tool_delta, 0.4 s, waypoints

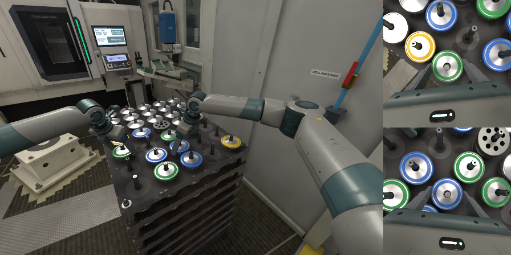R -58 479 596, -31 94 14, 42 0 91, 96. L -314 477 560, 9 94 34, 97 0 -25, 96. Base. Camera 560, 0 53 85, 100 0 0

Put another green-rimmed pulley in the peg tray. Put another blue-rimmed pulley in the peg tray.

R500500501500500500490 L499501501500500500490 B500500500
